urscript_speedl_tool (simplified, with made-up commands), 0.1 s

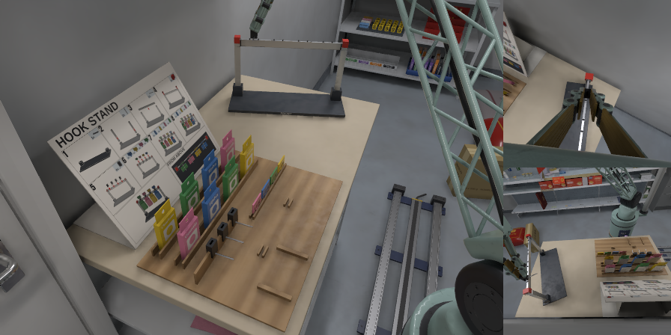R 22 396 1220, -41 91 3, 7 0 100, 14. Base. Camera 1529, 1 64 76, 100 -1 0

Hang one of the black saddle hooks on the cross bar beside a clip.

speedl(in_tool([-0.014, 0.000, 0.021, -0.08, 0.00, -0.04]), a=5)
rq_move(243)
set_base([0.000, 0.000, 0.00])
